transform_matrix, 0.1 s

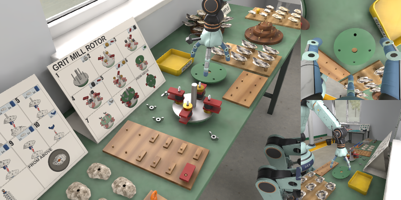R 467 -9 826, 0 0 -100, 19 -98 0, 142, tips 0 -83 146, 73 42 145, -73 42 145. Base. Camera 200 930 1441, 39 -66 -65, -88 -47 -6
matrix: 0.981 0.193 0.001 0.467 0.193 -0.981 -0.003 -0.009 0.000 0.003 -1.000 0.826; gripper: 0.142; thumb: 0.000 -0.083 0.146; index: 0.073 0.042 0.145; middle: -0.073 0.042 0.145
base: 0.000 0.000 0.000

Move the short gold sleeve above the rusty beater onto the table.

matrix: 0.858 0.514 0.002 0.464 0.514 -0.858 -0.003 0.013 0.000 0.003 -1.000 0.841; gripper: 0.135; thumb: 0.000 -0.077 0.146; index: 0.062 0.036 0.147; middle: -0.063 0.036 0.147
